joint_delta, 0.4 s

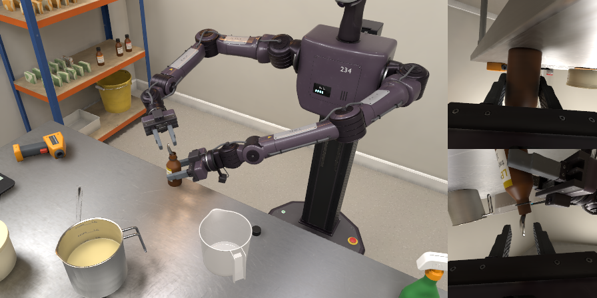R joints 58 85 -70 87 -9 47 80, 591 -371 1048, 61 76 -22, -76 64 14, 34. L joints 83 -17 -116 48 0 -2 102, 604 -348 949, 43 -82 -38, 88 47 0, 46. Torso joints 705. Camera 1388 319 1804, -69 -41 -60, -52 85 1

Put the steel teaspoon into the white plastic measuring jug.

R463458503489591476539510 L500500500500500501500490
